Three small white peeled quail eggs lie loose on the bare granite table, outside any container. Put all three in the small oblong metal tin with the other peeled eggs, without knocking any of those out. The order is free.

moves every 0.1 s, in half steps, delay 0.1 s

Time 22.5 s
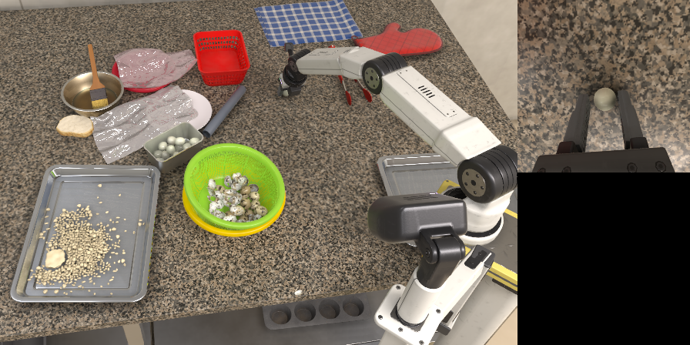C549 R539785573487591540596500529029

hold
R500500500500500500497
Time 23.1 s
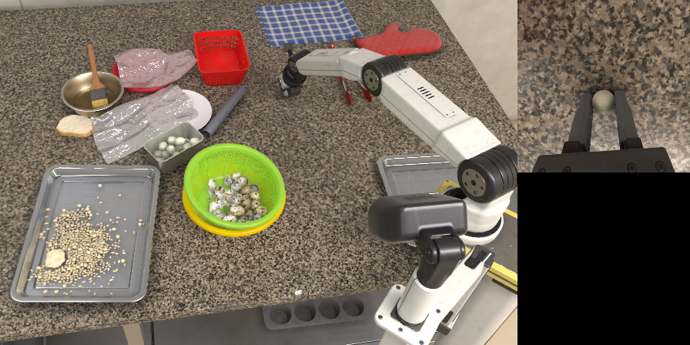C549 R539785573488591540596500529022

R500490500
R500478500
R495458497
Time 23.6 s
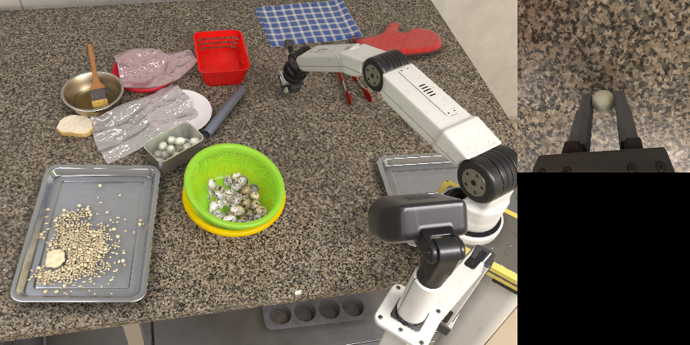C549 R538780573488591540596500529022

R443432462504488501500
R423444447504484501500
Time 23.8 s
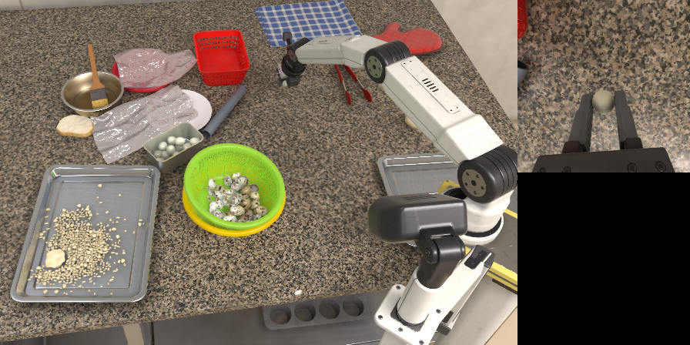C549 R533771570485590541594500533022

R413460437505482503500
R405474430505480503500
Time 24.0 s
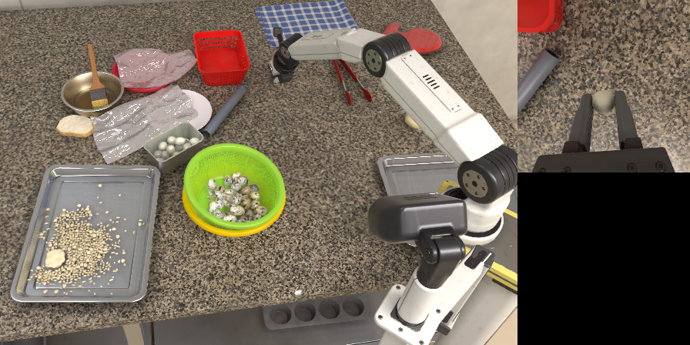C549 R525765563482589542592500539022

R402482425507478502500
R399490422507476504500
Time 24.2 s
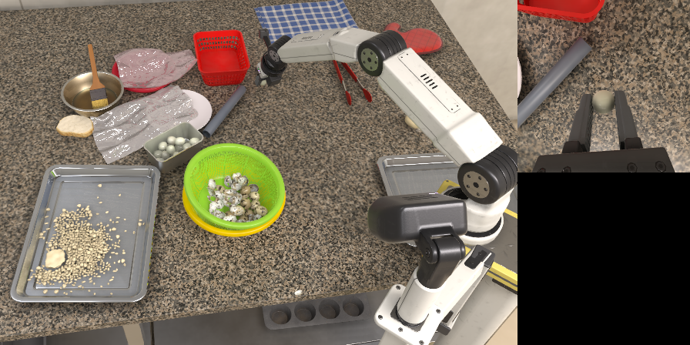C549 R517763558479588542590500544022

R401492421507474504500
R401494421507474504500
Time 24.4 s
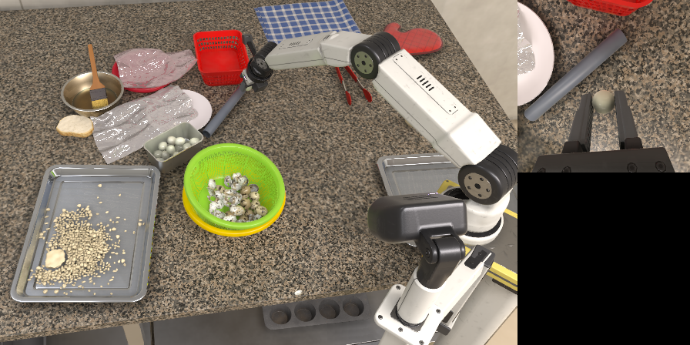C549 R506762549474587543586500552022

R400494419505474505500
R400494419505476505500
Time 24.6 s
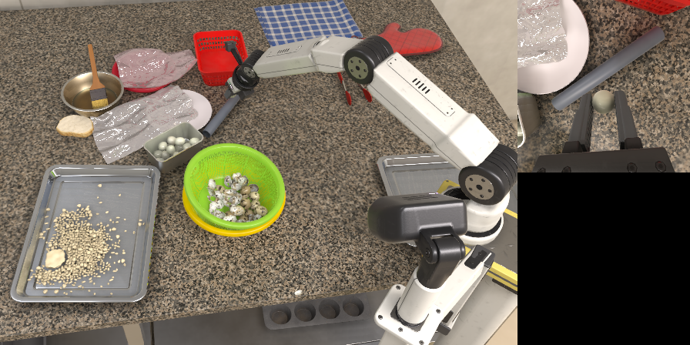C549 R493761539468585542579500562022

R402496419506476507500
R402496419506478507500
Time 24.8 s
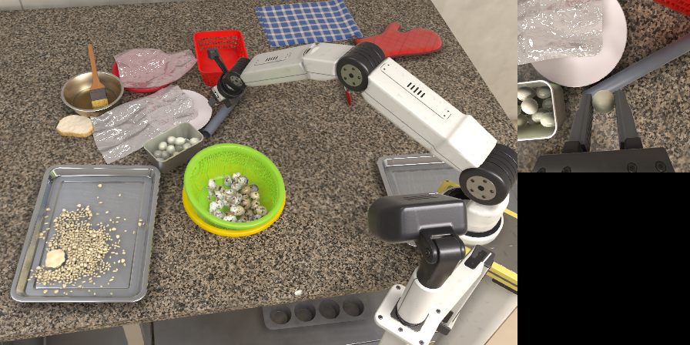C549 R482761530462583541573500568022

R403498421505480505500
R410500427503482505500
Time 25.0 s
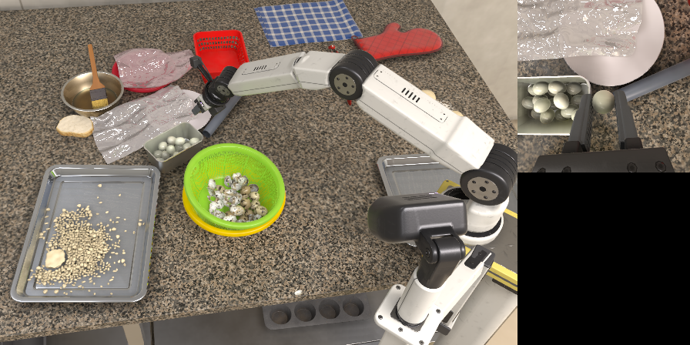C549 R474760523458582539569500573022

R422504434503484503500
R436506448501490504500
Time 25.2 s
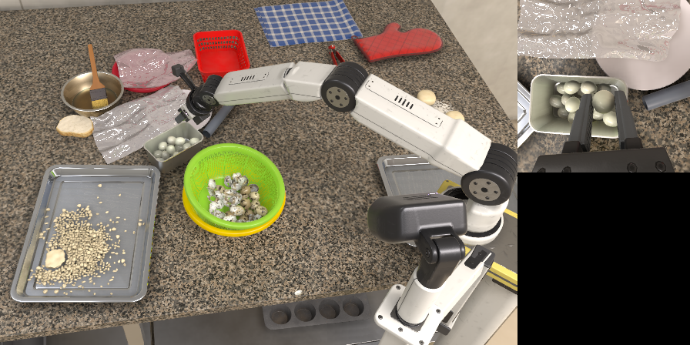C549 R464760515454581538563500577022

R451506458500494502500
R469508475500496502500
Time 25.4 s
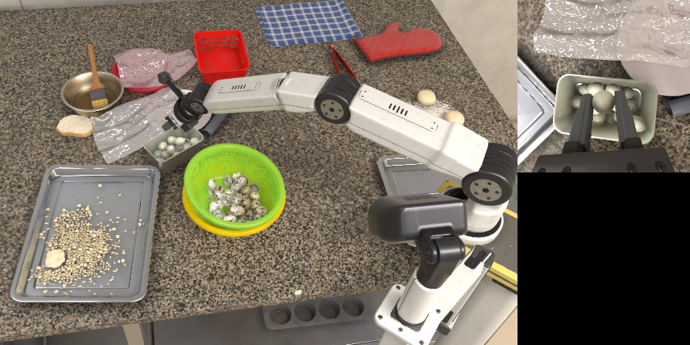C549 R457761509452580536560500580022

R482510486500496502500
R493506496
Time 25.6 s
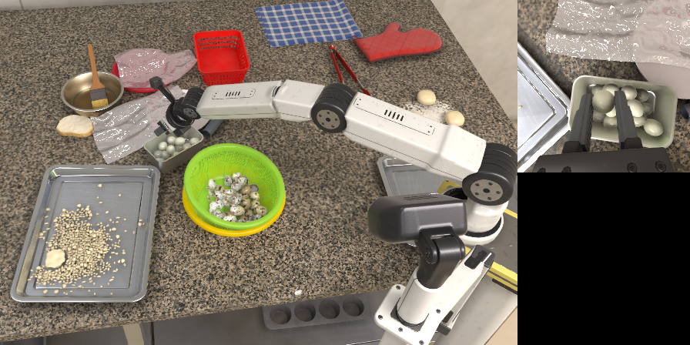C549 R453762506451580536559500581022

hold
R500500500
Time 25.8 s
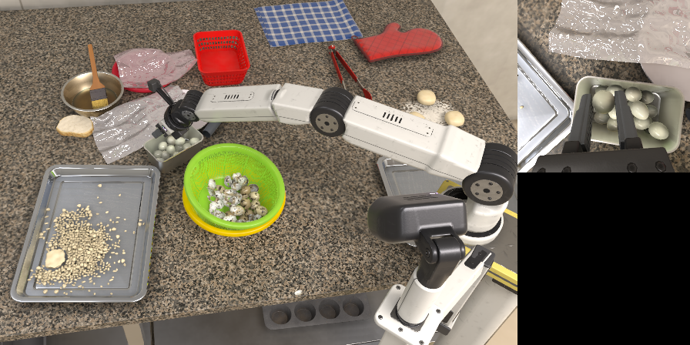C549 R452763505450579535558500581022

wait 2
R502506500
R501514498
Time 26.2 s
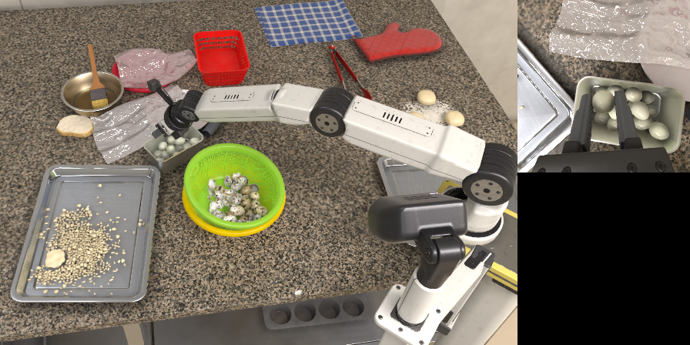C549 R452763505450579535558500581022

R501526498
R501534498
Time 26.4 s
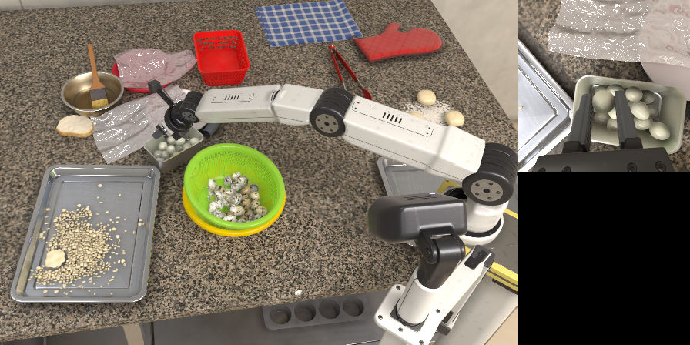C549 R453764505450579535558500581022

R502538500
R502536500
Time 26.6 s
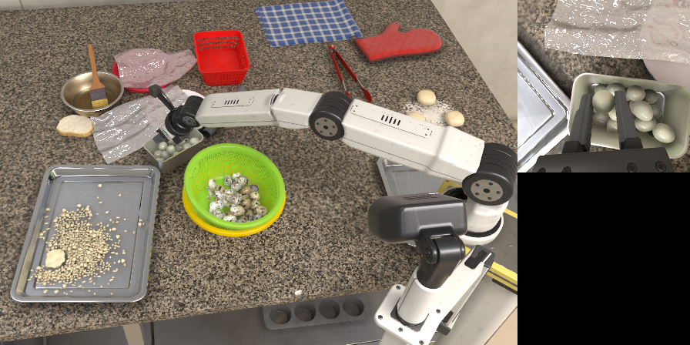C549 R453768505450579535558500581022

R502530500
R500524500
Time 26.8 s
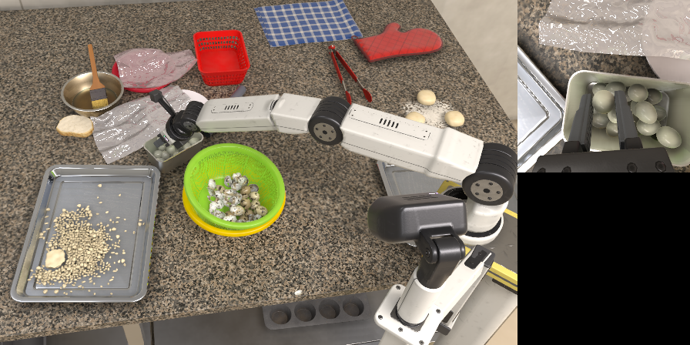C549 R453772505450579535558500581022

R498516500
R500510500500500500509
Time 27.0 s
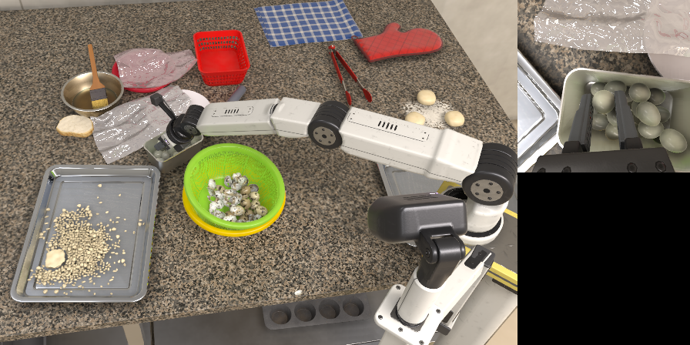C549 R453774505450579535558500581022

R500504500
hold
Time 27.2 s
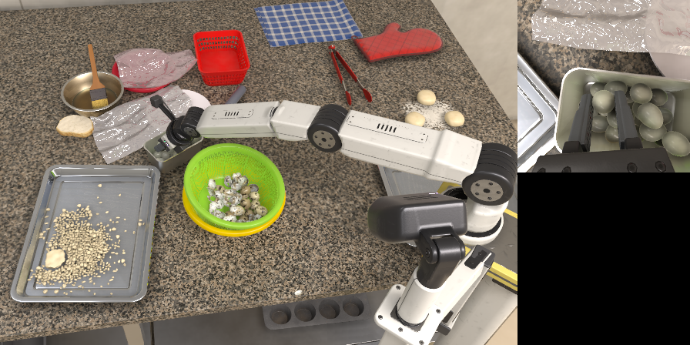C549 R453775505450579535558500581029

hold
hold
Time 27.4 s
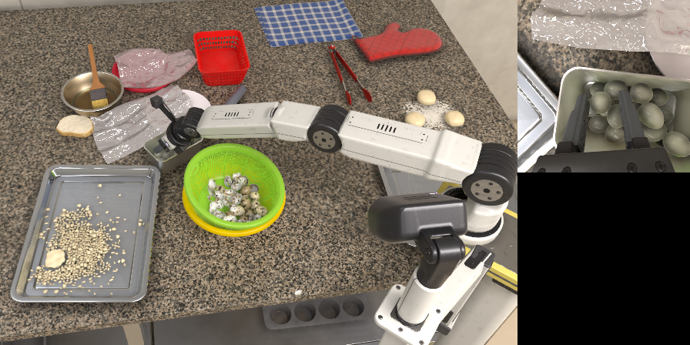C549 R453776505450579535558500581031

hold
R500490500
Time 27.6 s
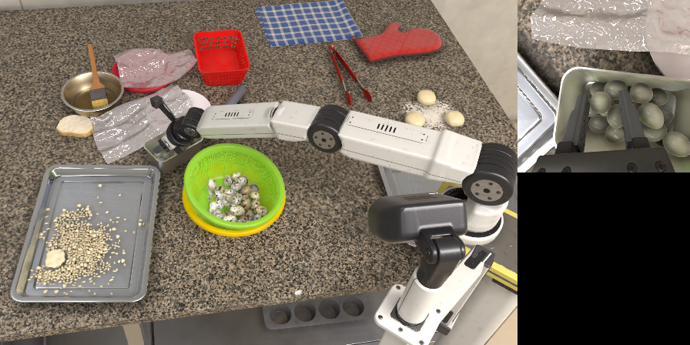C549 R453776505450579535558500581031

R500478500
R500460500
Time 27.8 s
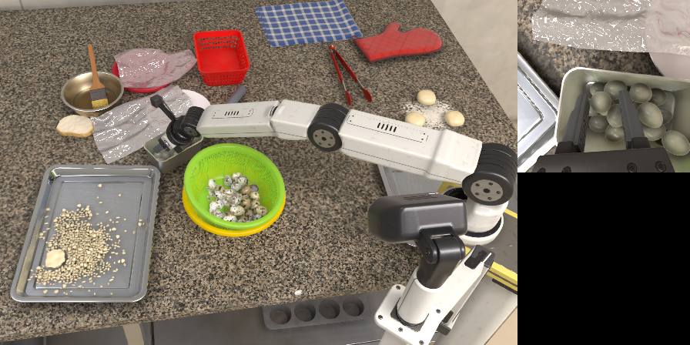C549 R453773505450579535558500581031

R502442500
R505424497
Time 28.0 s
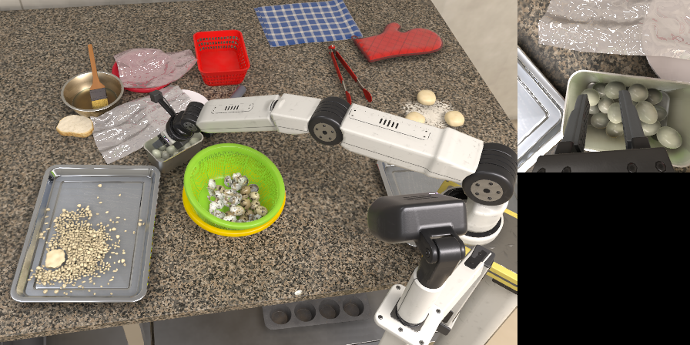C549 R453769505450579535558500581031

R511412495500500500537
R520412489
